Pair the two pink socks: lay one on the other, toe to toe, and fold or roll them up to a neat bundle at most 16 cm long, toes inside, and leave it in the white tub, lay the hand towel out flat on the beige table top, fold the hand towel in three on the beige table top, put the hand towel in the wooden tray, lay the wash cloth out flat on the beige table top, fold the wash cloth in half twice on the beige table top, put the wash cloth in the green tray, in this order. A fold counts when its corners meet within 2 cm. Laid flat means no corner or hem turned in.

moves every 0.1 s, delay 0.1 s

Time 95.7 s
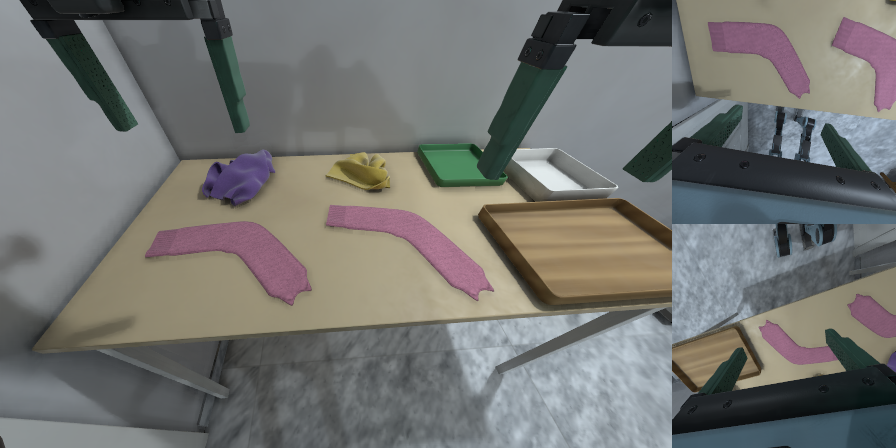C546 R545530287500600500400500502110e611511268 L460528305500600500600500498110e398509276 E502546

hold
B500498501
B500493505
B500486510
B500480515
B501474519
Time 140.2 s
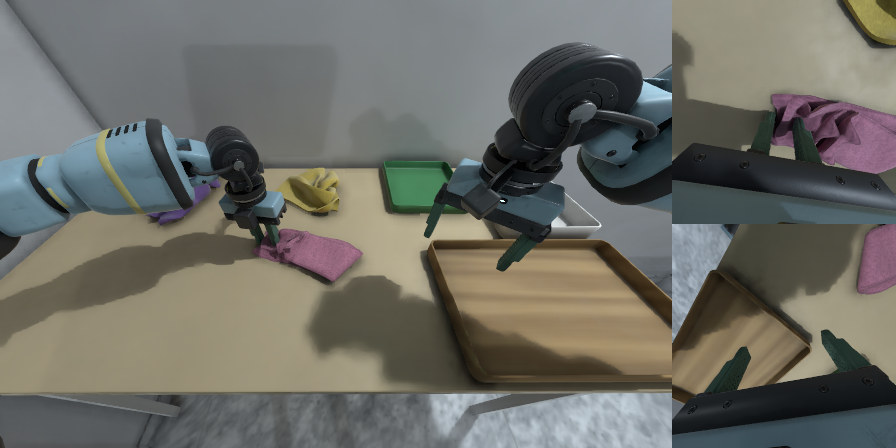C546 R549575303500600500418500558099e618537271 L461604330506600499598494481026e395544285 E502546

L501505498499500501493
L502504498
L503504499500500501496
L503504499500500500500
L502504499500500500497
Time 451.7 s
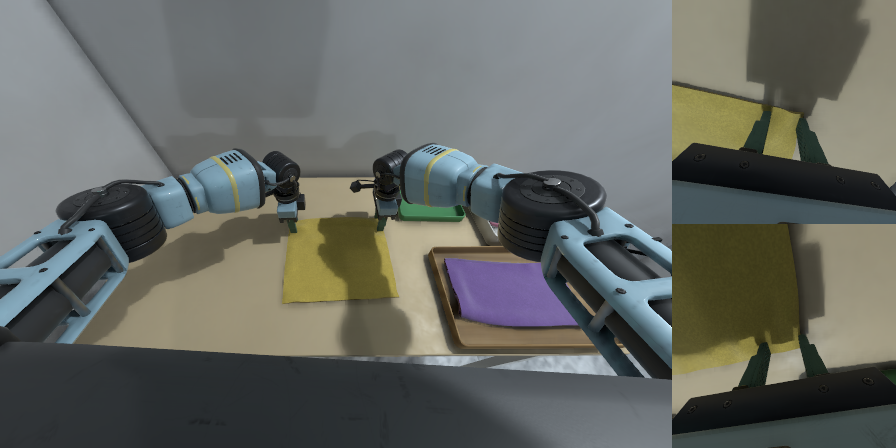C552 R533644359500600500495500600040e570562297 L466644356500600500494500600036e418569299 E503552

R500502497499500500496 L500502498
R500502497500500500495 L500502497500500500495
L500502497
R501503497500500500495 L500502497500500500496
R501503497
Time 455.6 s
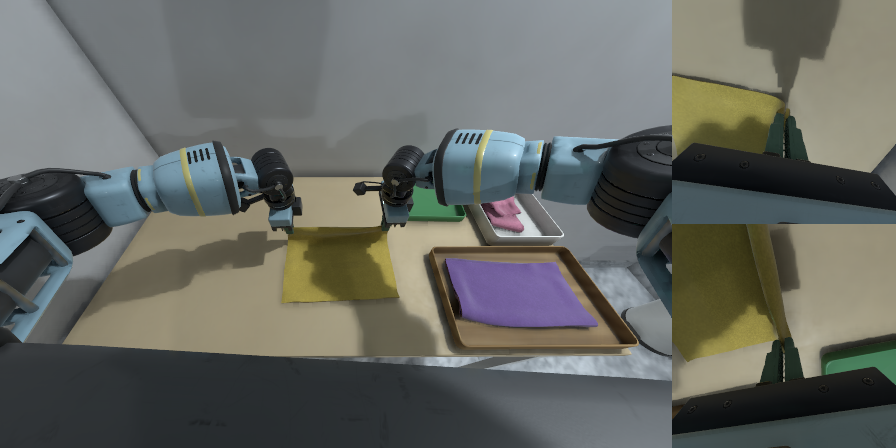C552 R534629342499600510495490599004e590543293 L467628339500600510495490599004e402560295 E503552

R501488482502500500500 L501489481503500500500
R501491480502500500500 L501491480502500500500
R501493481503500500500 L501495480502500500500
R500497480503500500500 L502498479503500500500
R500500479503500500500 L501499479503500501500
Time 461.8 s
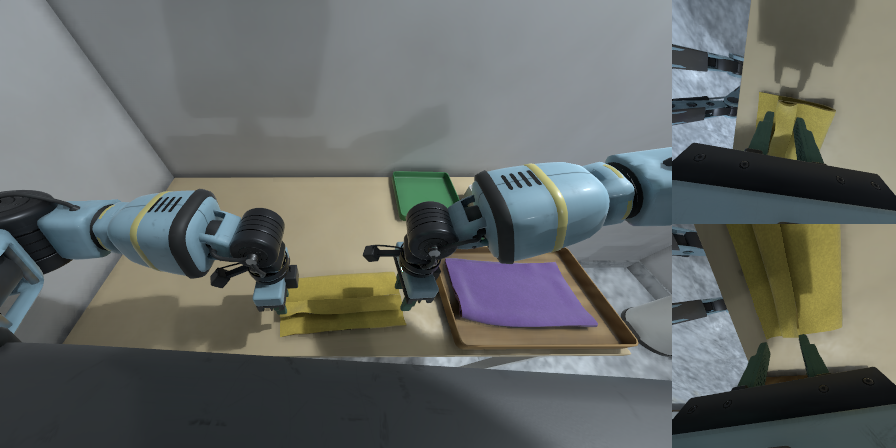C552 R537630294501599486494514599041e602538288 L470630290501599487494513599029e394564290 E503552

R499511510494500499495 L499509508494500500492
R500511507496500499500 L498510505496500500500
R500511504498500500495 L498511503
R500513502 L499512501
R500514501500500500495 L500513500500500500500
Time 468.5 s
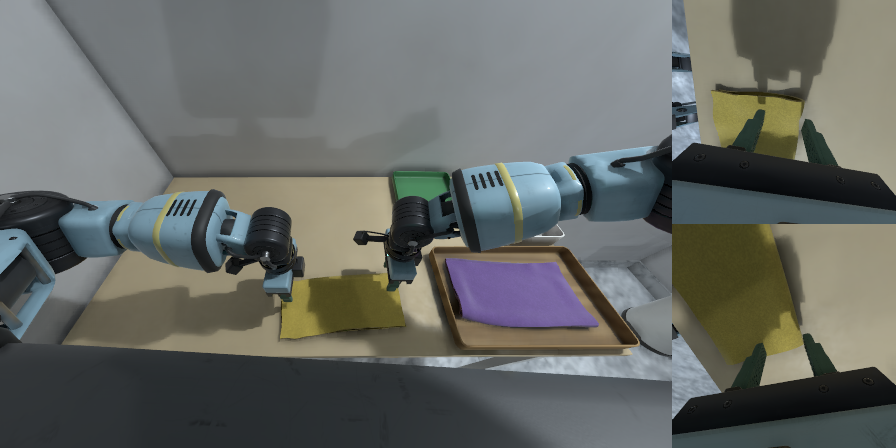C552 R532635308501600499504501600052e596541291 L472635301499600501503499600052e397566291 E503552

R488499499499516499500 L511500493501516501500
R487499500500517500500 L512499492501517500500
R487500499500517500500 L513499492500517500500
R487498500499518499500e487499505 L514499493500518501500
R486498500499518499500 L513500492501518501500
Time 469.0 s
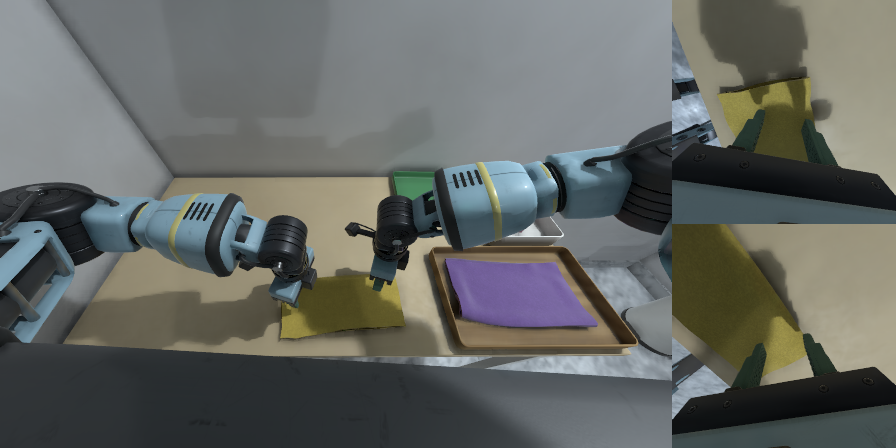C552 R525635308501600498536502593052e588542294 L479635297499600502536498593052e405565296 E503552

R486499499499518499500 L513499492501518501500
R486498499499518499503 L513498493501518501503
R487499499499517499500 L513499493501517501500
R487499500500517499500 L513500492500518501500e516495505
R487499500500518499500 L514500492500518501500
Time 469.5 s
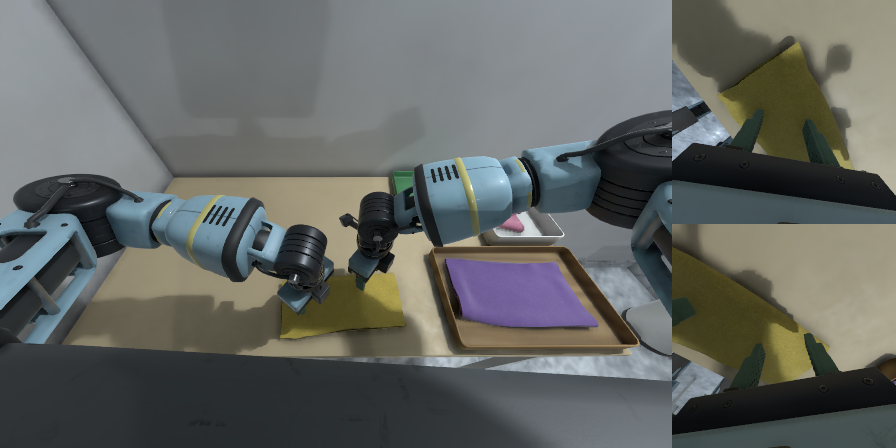C552 R518634308502600495566502575055e582542296 L486634293498600505565498576055e413563299 E503552

R486499500499518500500 L514499493501518500500
R486500500499518500500 L514500492501518500500
R487499501500518499500 L513499492501518501500
R486499500500518499500 L513499492501517501500
R480497499499518500500 L519497492500519501500
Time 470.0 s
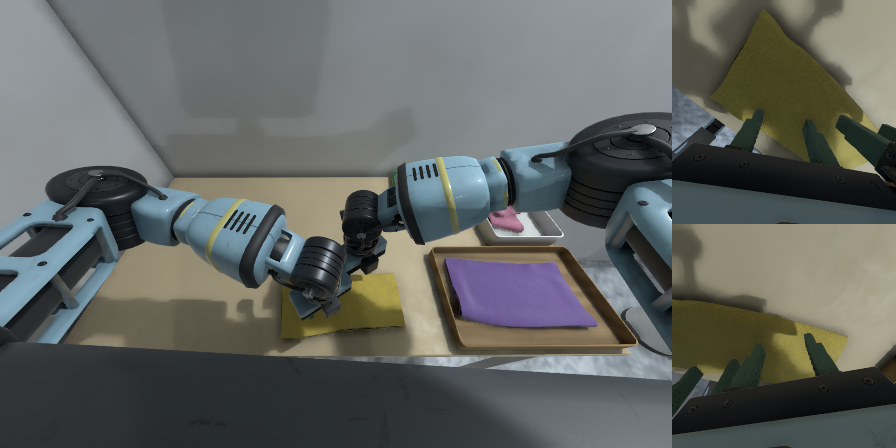C552 R512635308502600494585501552055e578544297 L492634290498600507585498553055e419563300 E503552

R475496498499519499500 L524496491500521501500
R479497498499520494500 L521497492501521505500
R489499499499517495500e481496503 L511499494501517504500
R492499499499514498500 L508499495501513503500
R494500500500511499500 L506499496501510502500
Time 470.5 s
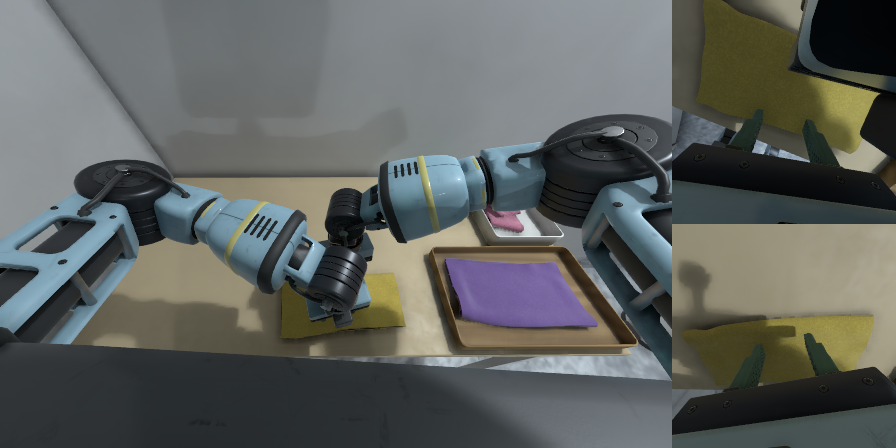C552 R504633307500600492597502523055e571544298 L501633286500600508597498523055e428561302 E503552

R495500500500508499500 L506499497500508501500
R497500500500505499500 L504500497500506500500
R498501500500503500500 L502501499500503500500
hold
R500500500 L500500500500500500500
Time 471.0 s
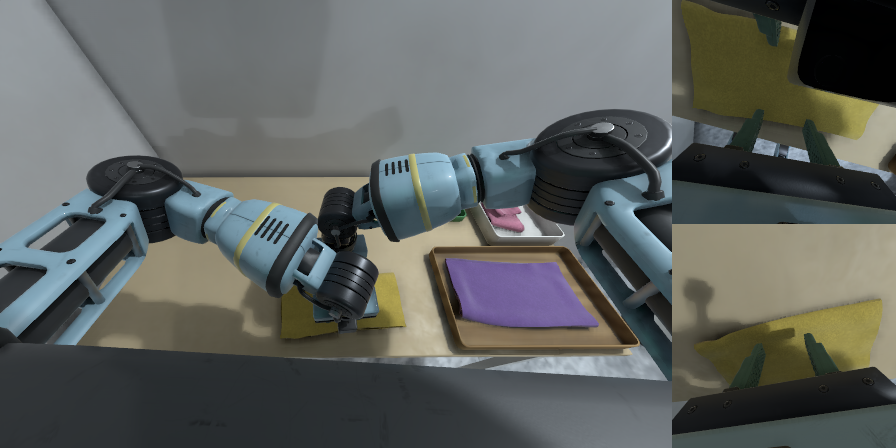C552 R501633307500600491600500509055e568544298 L503633284499600509600500510055e432560302 E503552

hold
hold
R500502500 L500502500
R500504500 L499504501
R499507500 L499507501
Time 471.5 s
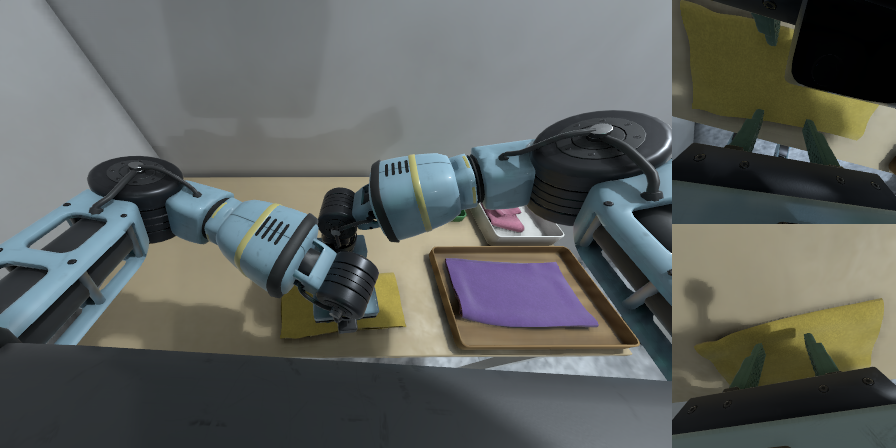C552 R501633307500600491600500509055e568544298 L503633284499600509600500510055e432561302 E503552

R499510500500500500504 L499509500500500500504
R499511500 L499511500
R498510500 L500512500
R499510500 L500512500
R501510501 L500510500
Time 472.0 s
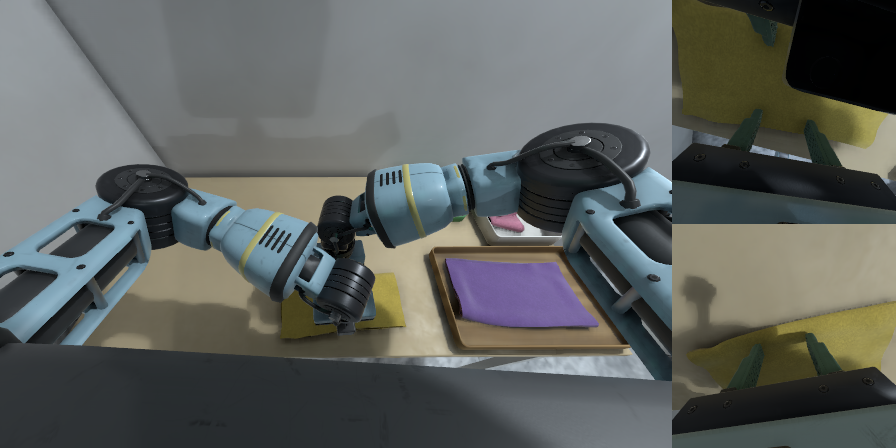C552 R500639307500600491600500509059e567547298 L503639284499600509600500510059e432564302 E503552

R501509501 L499508501
R499507500 L499507500
R499505500 L499505500
L500503500
L500503500
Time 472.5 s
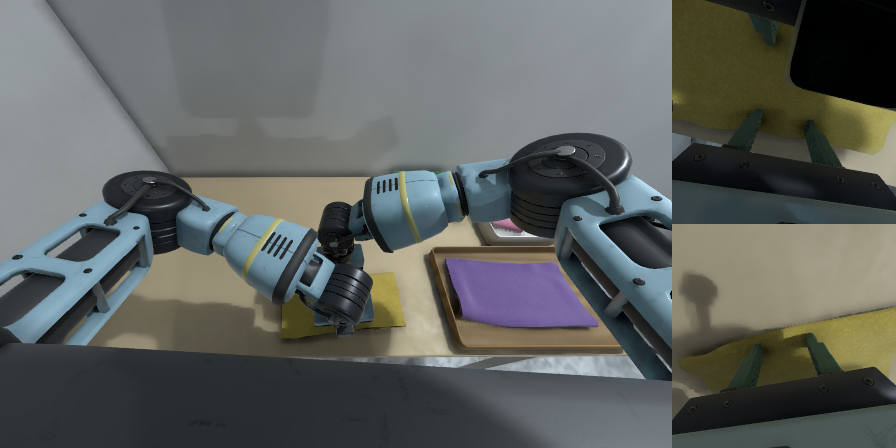C552 R500642308500600491600500509059e566550298 L503642284499600509600500510059e432566301 E503552

R500502501
hold
hold
R500501500500500500496 L499502500500500500496
hold
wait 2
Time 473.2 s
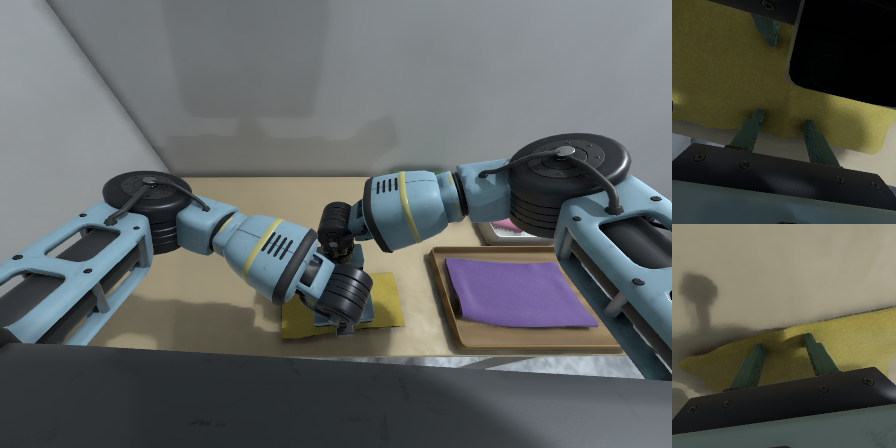C552 R500642308501600491600500509055e566550298 L503642284499600509600500510056e432566301 E503552

R501502501500500500496 L500503500500500500496
hold
hold
R501501500500500500496 L500502500500500500496
Le501497500
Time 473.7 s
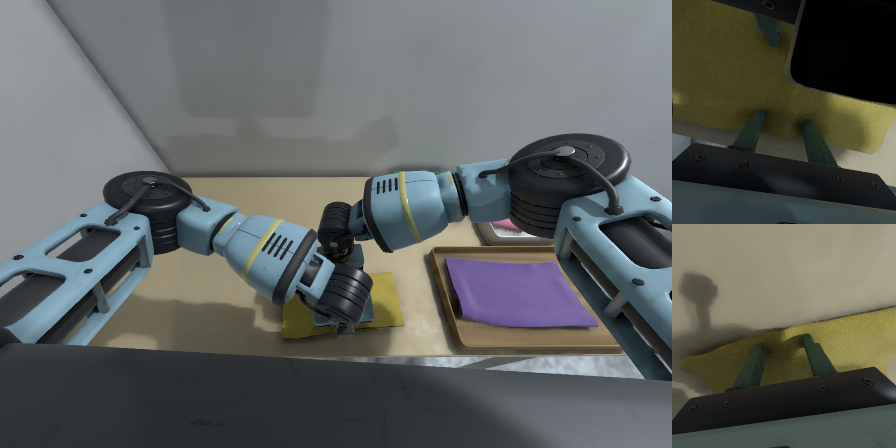C552 R500642308500600491600500509048e566550298 L503642284500600509600500510048e432566301 E503552

hold
hold
R500502500
R500501501500500500496 L499502500499500500495
hold
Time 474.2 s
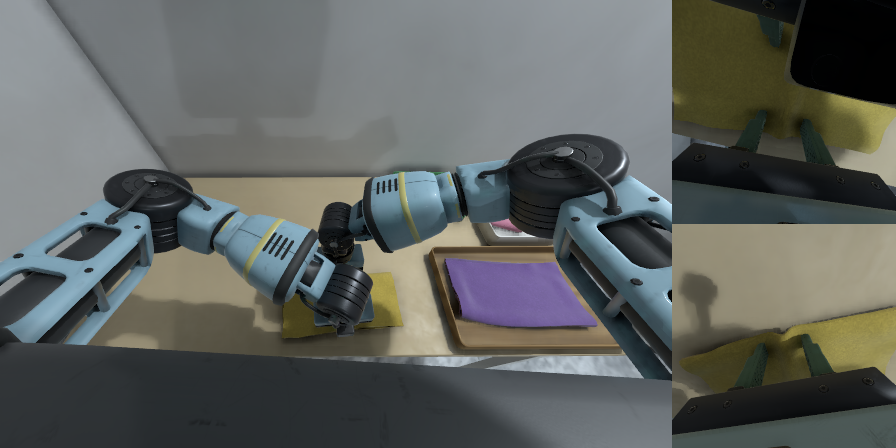C552 R500643308500600492600500509044e566550298 L503643285500600509600500510044e433565302 E503552

hold
R501502500500500500496 L500503500500500500496
hold
hold
R501501500500500499495 L499503500500500501495
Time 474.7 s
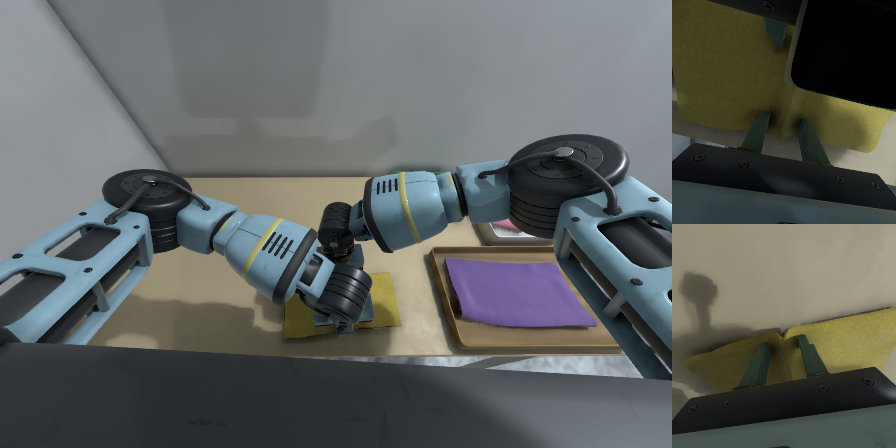C552 R500643308500600492600501509040e566550298 L503643285500600509600499510040e432566302 E503552

hold
hold
R500502500500500500496 L499503500500500500496
hold
hold
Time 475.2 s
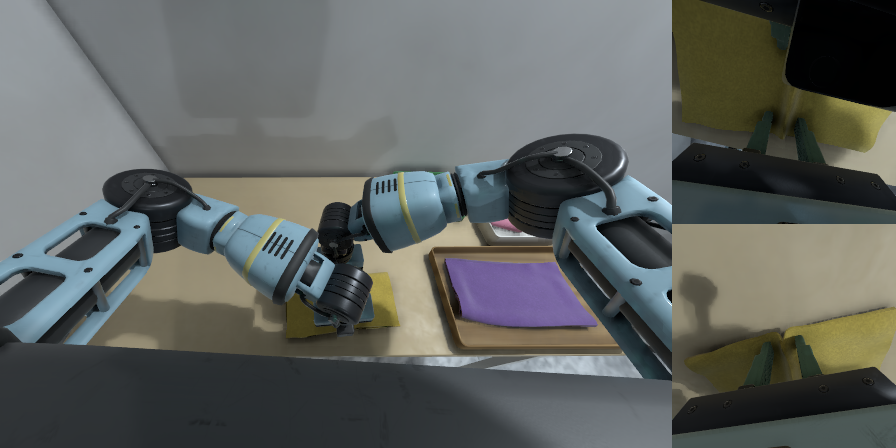C552 R500643308501600492600500509031e566550298 L503643285500600509600499510032e432565302 E503552

hold
R500501500500500500495 L499503499500500500495
L499502499
R501502500
L499503500499500501500
R501502500500500500496 L499503499499500501495
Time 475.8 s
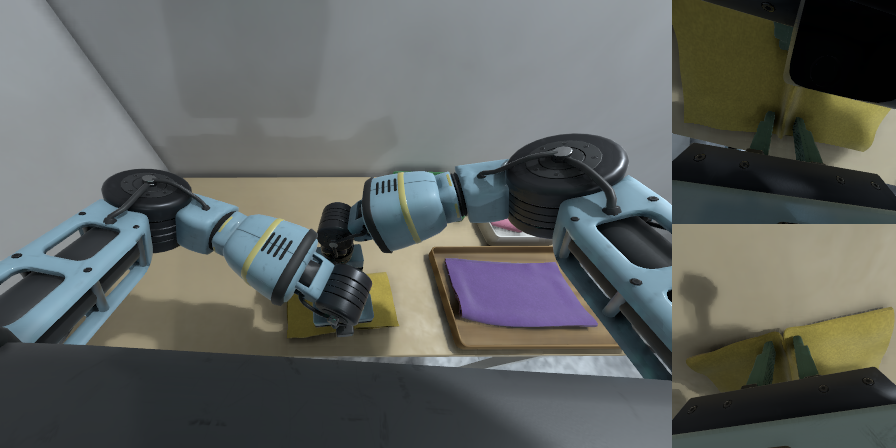C552 R500643308501600492600500509027e566550298 L503642285500600509600499510027e432565302 E503552

hold
R500502501
hold
R500502501500500500495 L499502499500500500494
hold
hold
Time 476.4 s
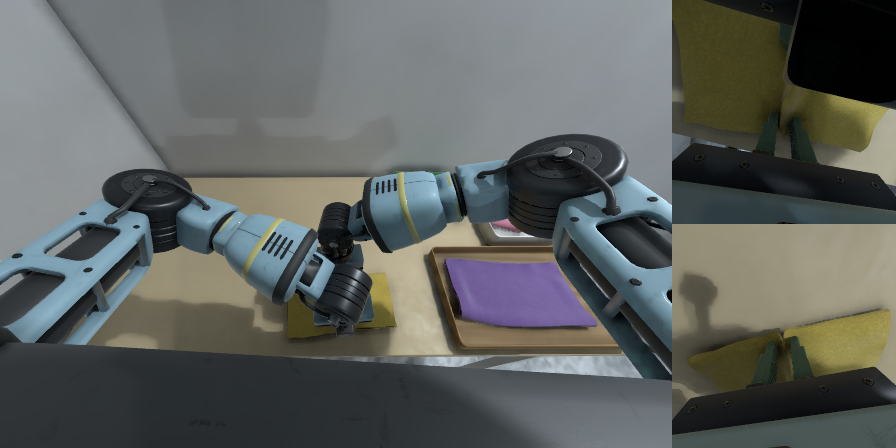C552 R500643308501600492600500509019e566550298 L503642285500600509600499510018e432565302 E503552

hold
R501502500500500500495 L500503499499500501495
R500501500
hold
L499502499
R501501500500500500496 L499502499500500500494
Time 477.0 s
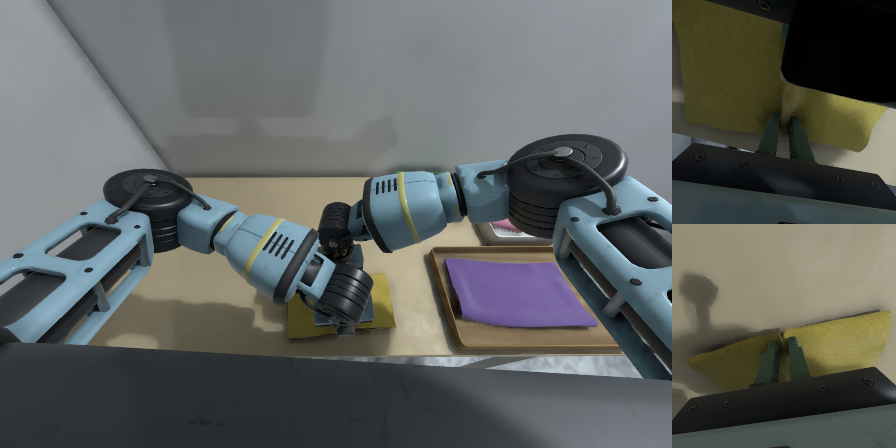C552 R500643308501600491600500509014e566550298 L503642284499600509600500510015e433565302 E503552

hold
R500502500500500500497 L499503500
hold
hold
L499503500499500500495
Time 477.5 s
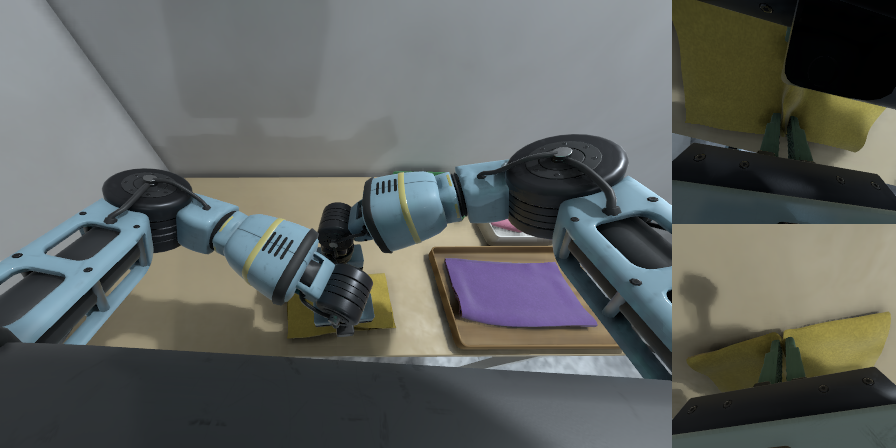C552 R500643308501600491600500509007e566550298 L503642285500600509600499509012e432565302 E503552

R500501500500500500497
hold
hold
L499503499500499501500
hold
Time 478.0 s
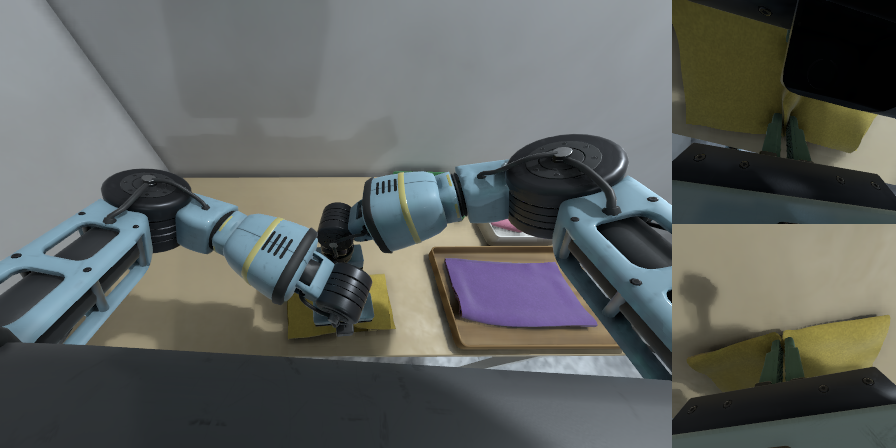C552 R500643308501600491600500509005e566550298 L503642285500600509600499509009e432565302 E503552

R501501501500500500505
hold
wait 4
R501496502 L499497499
R501490502 L499491499
R502486501 L501486500
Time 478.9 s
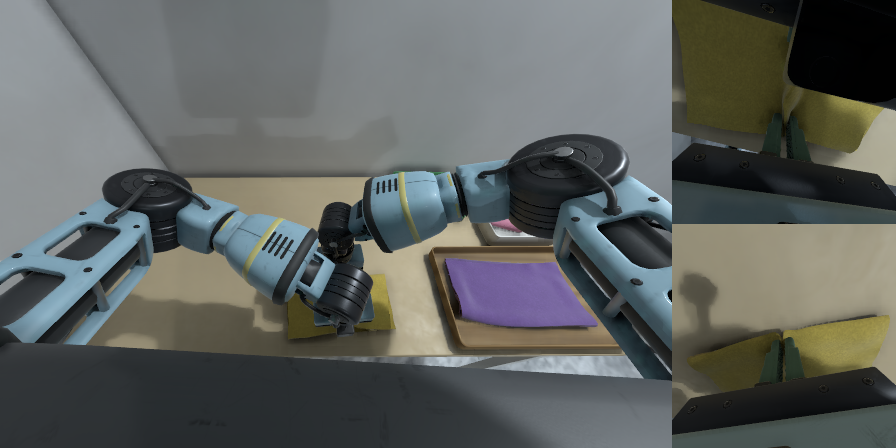C552 R500642308501600491600500509006e566550298 L503642284499600509600500510009e432565302 E503552

R503485500 L502483501
R503483500 L502481501
R504482500 L503481501
R506481500 L505481500
R507480502 L508480501
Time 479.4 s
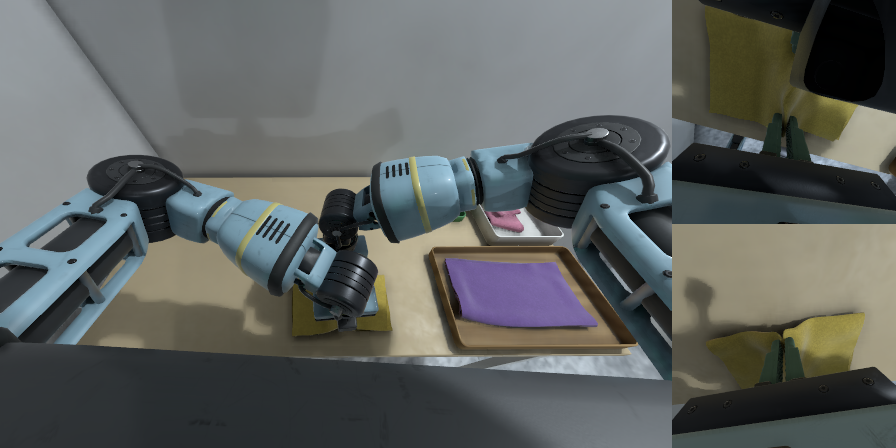C552 R502633308501600492600500509006e570543298 L504631285499600509600500510009e433559303 E503552

R509480502 L511480502
R511480502 L513480501
R513481502 L514480502
R515480503 L516481503
R517482502e516486495 L518483501
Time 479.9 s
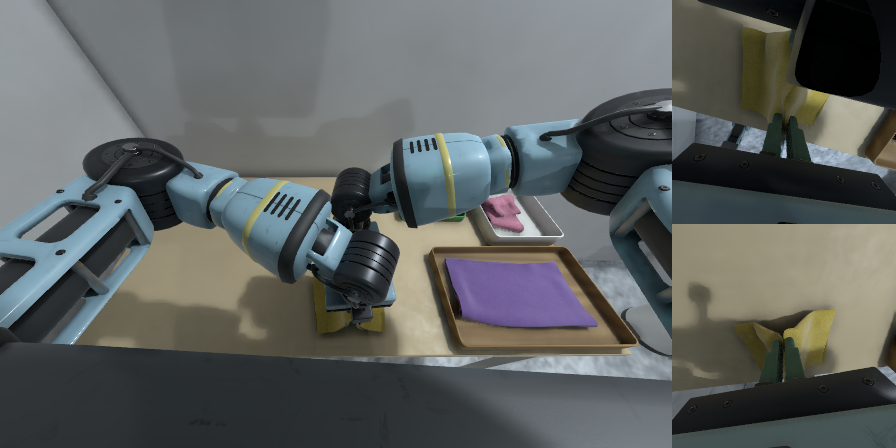C552 R507622309501600492600500509006e576538297 L509621286499600509600500510009e437554303 E503552

R519484502 L518485500
R520486502 L519486500
R519487502 L520487501
R519490502 L520490502
R519492502 L519493502
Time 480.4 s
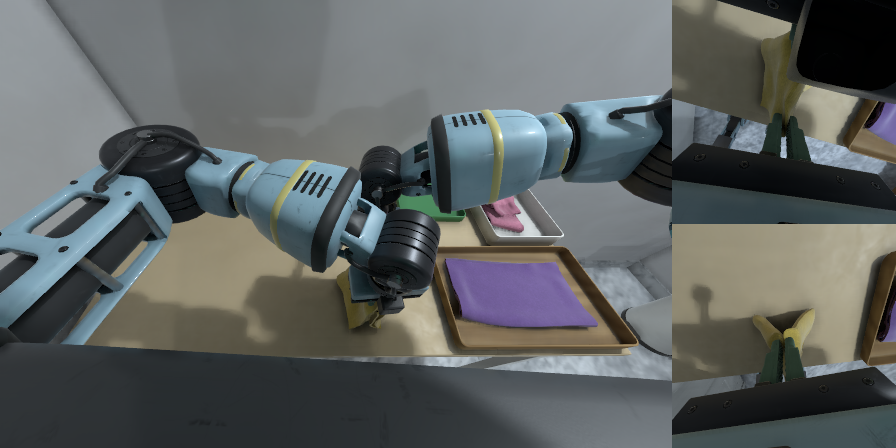C552 R518613310500600491600500509006e588531293 L521612286499600509600500510009e449549303 E503552

R518493502 L518494502
R518494503 L518494502
R517496503 L516497502
R516498502 L515500502
R514500502 L514500502
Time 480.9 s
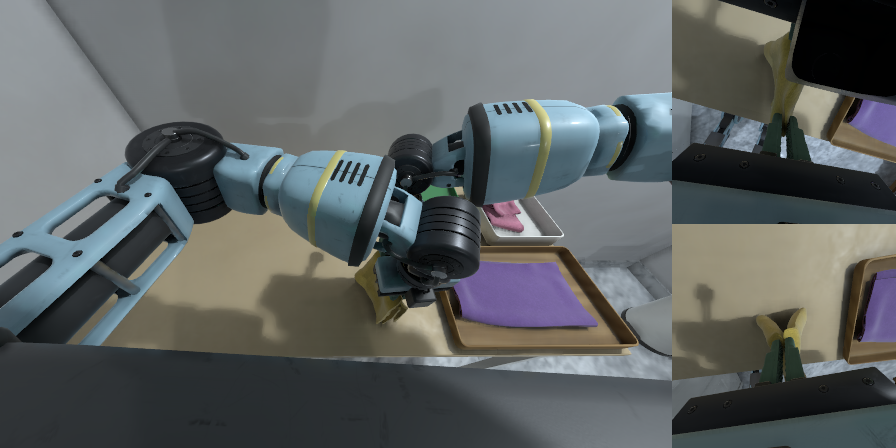C552 R527610311500600491600500509006e595530290 L529610288499600509599500510009e455548302 E503552

R511501502 L512500501
R506501501 L507500500
hold
hold
hold
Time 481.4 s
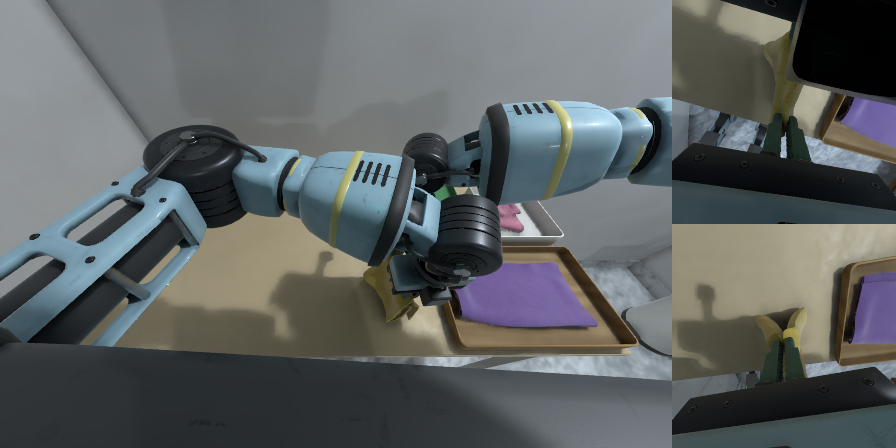C552 R532610312501600491600500509006e599530288 L534610288499600509600500510009e460549300 E503552

hold
hold
hold
hold
hold
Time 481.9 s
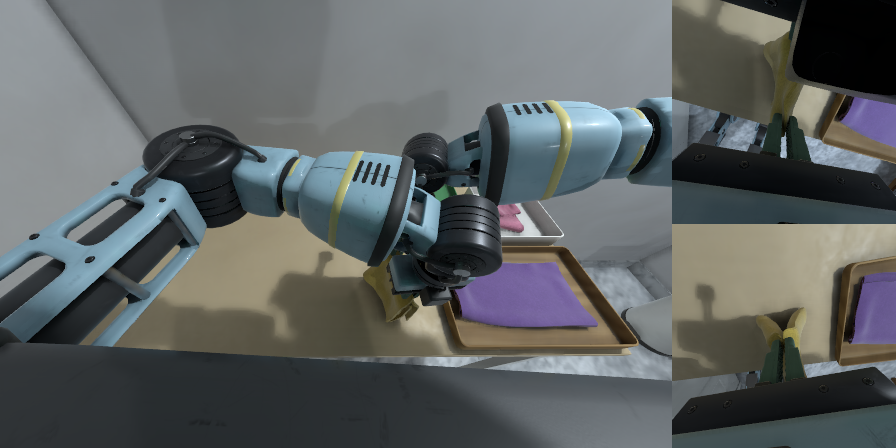C552 R532610312501600491600500509006e599530288 L534610288499600509600500510009e460549300 E503552

hold
hold
hold
hold
R500499500500500495500 L500499500500500494500
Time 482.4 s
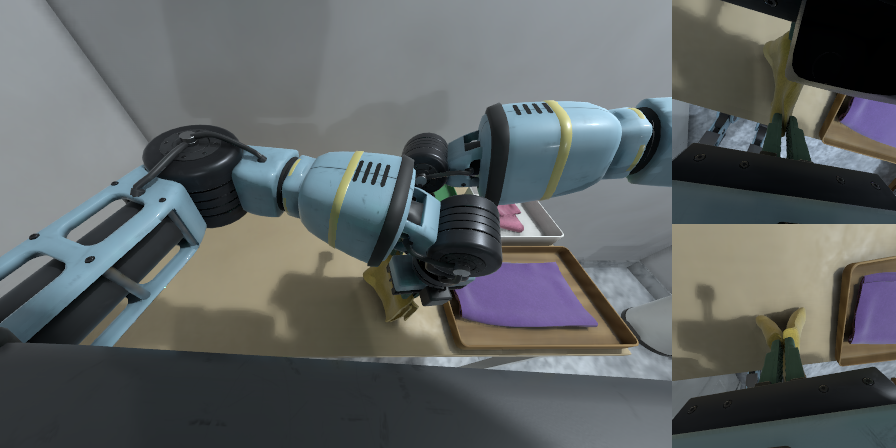C552 R532610312501600491600500509006e599530288 L534610288499600509600500510009e460549300 E503552

R500499500501500490500e479489507 L500498500501500489500
R498499501502500487500 L498498500501500488500
R498498500501500487500 L498499500501500488500
R499499499501500488500 L499499500501500488500
R499499500501500488500 L498500499500500487500
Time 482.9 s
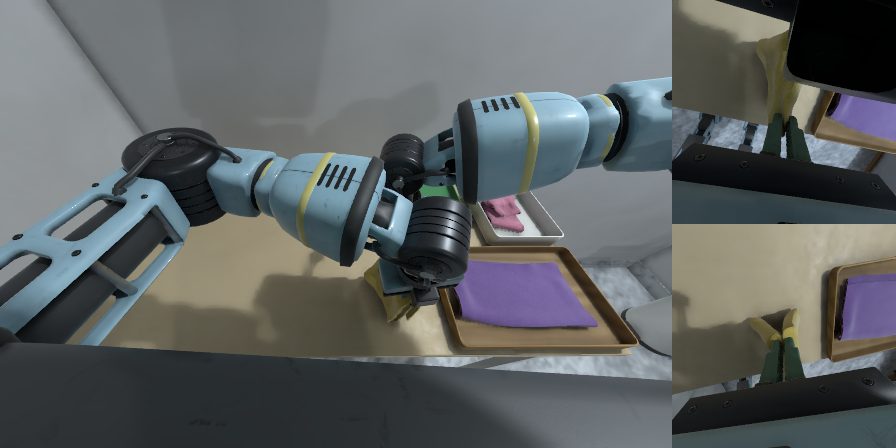C552 R532610312517598493598483509006e589526291 L534609288516598511598483510008e451551302 E503552

R497500500501500487500 L497500499500500487500
R495501500501499487500 L496500500501500488500
R495501500501499488500 L496501500501500488500
R495501499502500488500 L496501500501500487500
R495501499502500487500 L495501500501500487500
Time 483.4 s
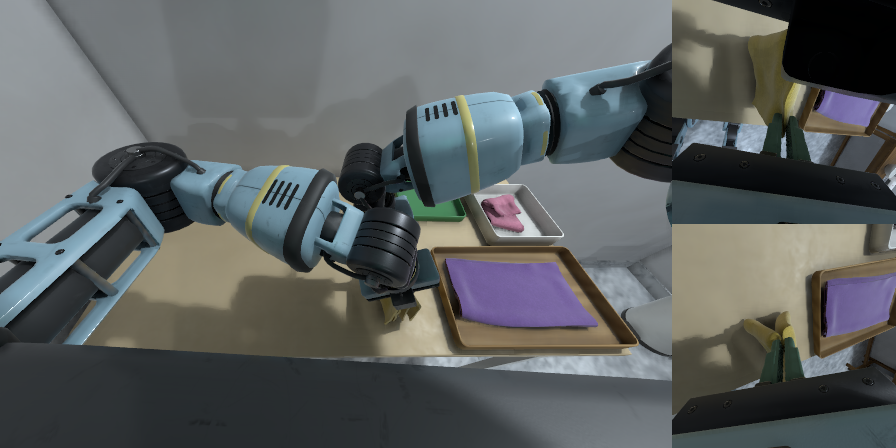C552 R530610312539592495592461509005e574524294 L533609288538592512592461509008e438556303 E503552

R494501499501500488500 L494502500501500488500
R492502500500500493500 L492503500
R490502500 L490504499500500498500e486501498
R489504499 L489505500
R487506499 L488506500
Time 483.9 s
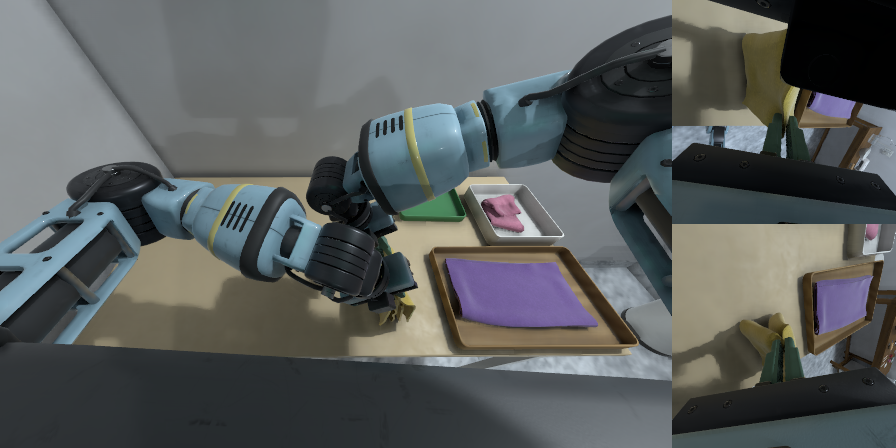C552 R525611311553585496585447508005e560527296 L528611288552584513584447508008e424562301 E503552

R487507500 L487508499
R487508500 L487508498
R488510499 L488509498
R488511499 L489511498
R489510498 L489511498
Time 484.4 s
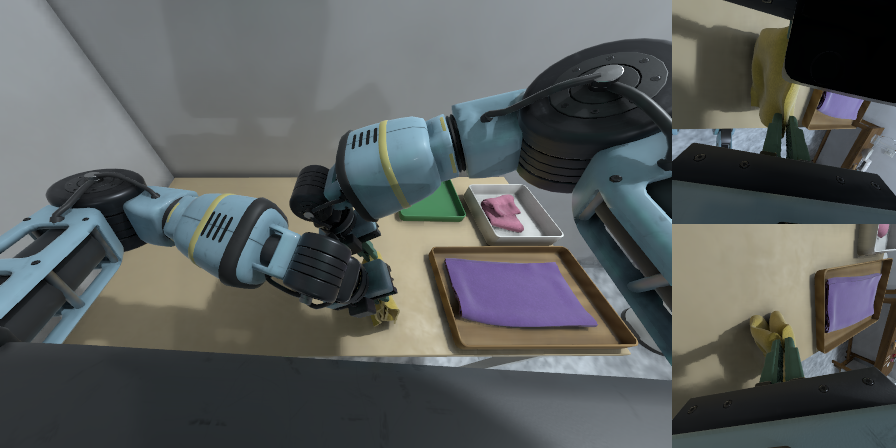C552 R519615311553585496585447508005e555530296 L522615288552584513584447508008e419564300 E503552

R490510498 L489511498
R491509499 L490509499
R492508499 L493506499
R495504499 L496503499
hold
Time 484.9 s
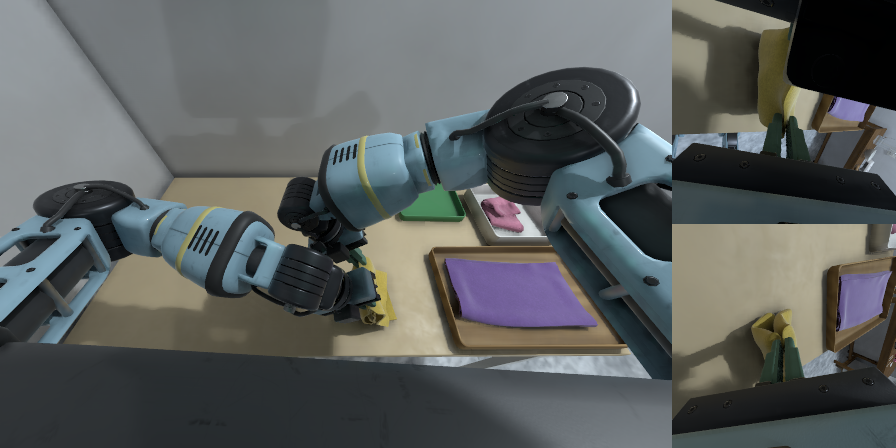C552 R514620310553585496585447508005e550535296 L516620287552584513584447508008e413567298 E503552

R500500500
hold
hold
R491500499 L491499500500500500500
R483499499500500501500 L483498499500500501500
R479500498500500503500 L478499498500500503500
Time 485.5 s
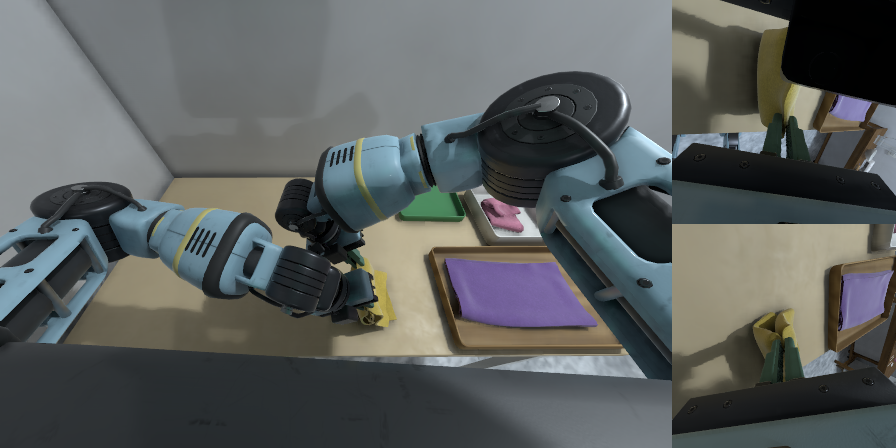C552 R512620310553585496585448508005e548536296 L514620287552585513585447508008e411567297 E503552

R480501498500500505500 L478500497500500504500
R481502499500500506500 L480501498499500505500
R480501498499500506500 L480502500499500506500e491488500
R481503498499500506500e493502499 L481504500499500506500
R482505499500500505500 L482505499500500506500
